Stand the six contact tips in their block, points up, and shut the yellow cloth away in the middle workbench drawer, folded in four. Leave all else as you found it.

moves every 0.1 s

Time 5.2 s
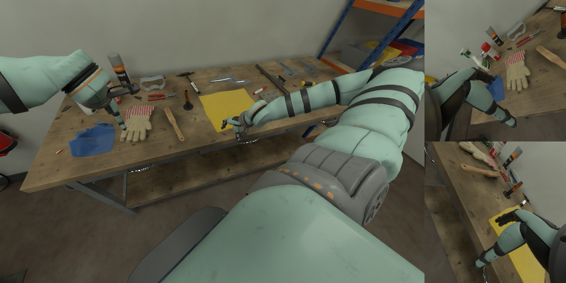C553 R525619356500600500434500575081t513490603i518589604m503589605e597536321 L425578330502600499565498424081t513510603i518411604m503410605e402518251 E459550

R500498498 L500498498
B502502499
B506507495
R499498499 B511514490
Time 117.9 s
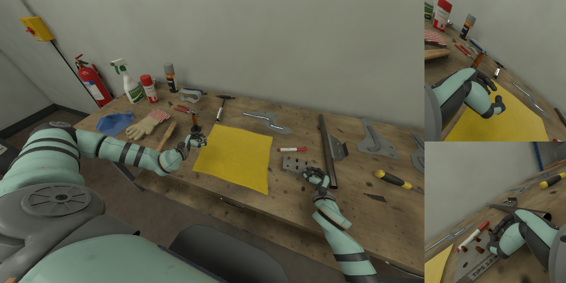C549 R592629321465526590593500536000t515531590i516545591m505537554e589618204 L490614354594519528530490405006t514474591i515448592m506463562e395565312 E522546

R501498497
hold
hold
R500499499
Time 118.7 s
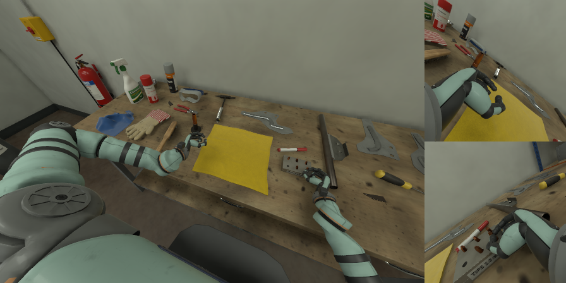C549 R592629321465526590593500536000t515531590i516545591m505537554e589618203 L490614354594519528530490405006t514474591i515448592m506463562e395565312 E522546

Rt500498500
Rt500497500i500502500
Rt500497500i499504500
Rt500495500i499508500m500500502
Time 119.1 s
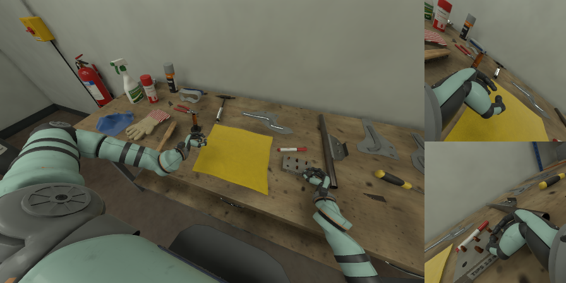C549 R592629321465526590593500536002t515528590i516547591m505537554e589618203 L490614354594519528530490405006t514474591i515448592m506463562e395565312 E522546

Rm500499506
Rm500499506
Rm500500505
Rm500500503
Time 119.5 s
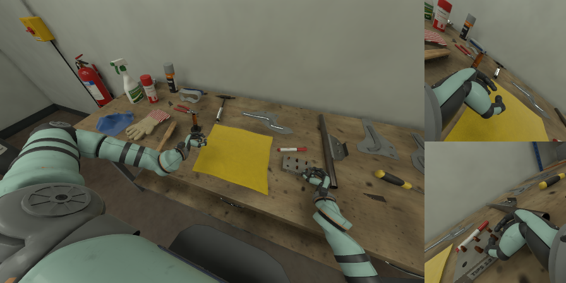C549 R592629321465526590593500536008t515525590i515554591m505536560e589618203 L490614354594519528530490405006t514474591i515448592m506463562e395565312 E522546

hold
Rm500500502
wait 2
R500495499
R501491498e509496499
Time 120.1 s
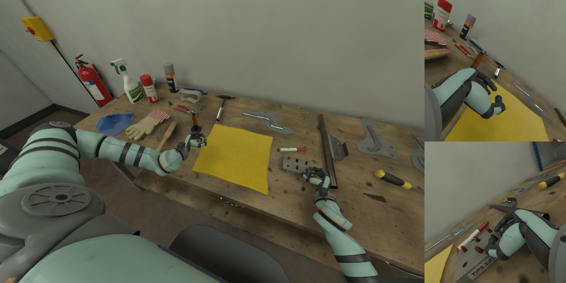C549 R592628321465526590593500536009t515524590i515554591m505536562e589618204 L490614354594519528530490405006t514474591i515448592m506463562e395565312 E522546

R501487497
R501484496
R501483495
R501485496
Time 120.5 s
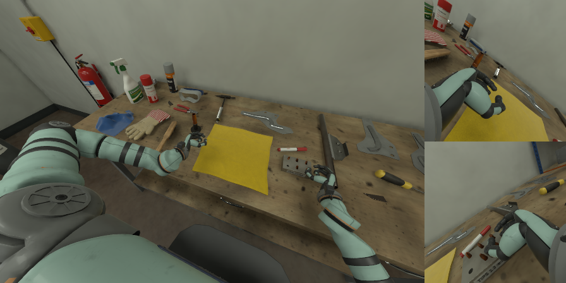C549 R592622320465526590593500536009t515524590i515554591m505536563e593615202 L490614354594519528530490405006t514474591i515448592m506463562e395565312 E522546

R501490498
hold
hold
hold
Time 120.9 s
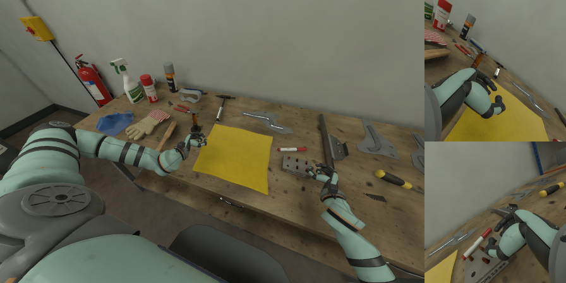C549 R592620319465526590593500536009t515524590i515554591m505536563e595615202 L490614354594519528530490405006t514474591i515448592m506463562e395565312 E522546

R498498500497500499500t499494500i499506500
R497496502492500497500t498489500i498511500
R496495505489499495500t499490501
R495494506486499494500t499494500i499506500e520486520
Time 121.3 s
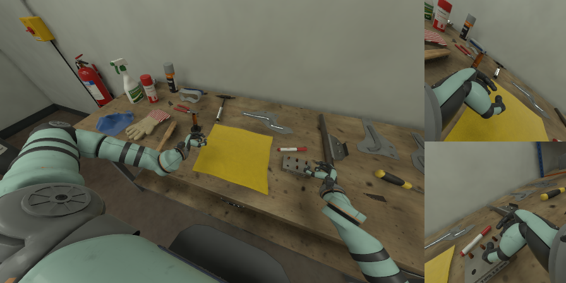C549 R591619321466539586593500537023t513515591i513564591m505537563e599612206 L490614354594519528530490405006t514474591i515448592m506463562e395565312 E522546

R494493507484499494500e518486524
R492494507484499493500e512489526
R492494507484499493500t500499500e507492528
R493494508484499493500e504493530
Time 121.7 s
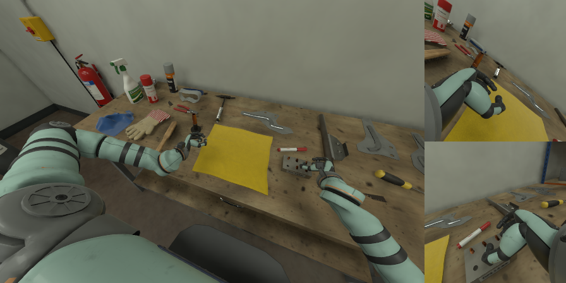C549 R588617324471562573592499538025t513513590i513565591m505537563e604607217 L490614354594519528530490405006t514474591i515448592m506463562e395565312 E522546

R493495508485499493500e501494531
R494495508485500493500
R493497507484500494500
R493499507484499494500
